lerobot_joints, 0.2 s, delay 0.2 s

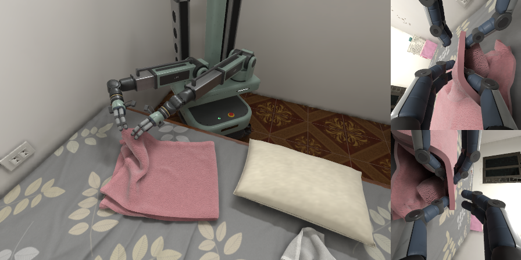R joints 78 96 82 70 -80 -76, 385 -664 136, 95 -2 -31, 30 -8 95, 20, tips 0 -20 145, 12 18 146, -12 18 147. L joints -62 92 221 26 -18 1, 424 -622 117, 32 -91 -25, -52 5 -85, 0, tips 0 10 146, 12 -8 147, -12 -6 148. Torso joints 83. Camera 1068 -612 775, -63 28 -73, 39 92 1
{"right_j1.pos": 78.1, "right_j2.pos": 96.2, "right_j3.pos": 82.2, "right_j4.pos": 70.5, "right_j5.pos": -79.6, "right_j6.pos": -75.9, "right_grip.pos": 16, "right_thumb_x.pos": 0.0, "right_thumb_y.pos": -19.6, "right_thumb_z.pos": 145.2, "right_index_x.pos": 11.5, "right_index_y.pos": 18.0, "right_index_z.pos": 146.4, "right_middle_x.pos": -11.5, "right_middle_y.pos": 17.9, "right_middle_z.pos": 146.8, "left_j1.pos": -62.4, "left_j2.pos": 91.9, "left_j3.pos": 220.8, "left_j4.pos": 26.4, "left_j5.pos": -18.3, "left_j6.pos": 0.7, "left_grip.pos": 0, "left_thumb_x.pos": 0.0, "left_thumb_y.pos": 10.0, "left_thumb_z.pos": 146.0, "left_index_x.pos": 11.5, "left_index_y.pos": -7.6, "left_index_z.pos": 146.9, "left_middle_x.pos": -11.5, "left_middle_y.pos": -5.6, "left_middle_z.pos": 147.8, "t1.pos": 82.9}

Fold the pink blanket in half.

{"right_j1.pos": 77.7, "right_j2.pos": 96.6, "right_j3.pos": 78.0, "right_j4.pos": 70.4, "right_j5.pos": -79.3, "right_j6.pos": -75.4, "right_grip.pos": 16, "right_thumb_x.pos": 0.0, "right_thumb_y.pos": -19.5, "right_thumb_z.pos": 145.1, "right_index_x.pos": 11.5, "right_index_y.pos": 17.9, "right_index_z.pos": 146.5, "right_middle_x.pos": -11.5, "right_middle_y.pos": 17.8, "right_middle_z.pos": 146.8, "left_j1.pos": -62.4, "left_j2.pos": 91.9, "left_j3.pos": 220.8, "left_j4.pos": 26.4, "left_j5.pos": -18.3, "left_j6.pos": 0.7, "left_grip.pos": 0, "left_thumb_x.pos": 0.0, "left_thumb_y.pos": -19.6, "left_thumb_z.pos": 127.8, "left_index_x.pos": 11.5, "left_index_y.pos": 16.5, "left_index_z.pos": 134.3, "left_middle_x.pos": -11.5, "left_middle_y.pos": 20.0, "left_middle_z.pos": 133.4, "t1.pos": 82.9}
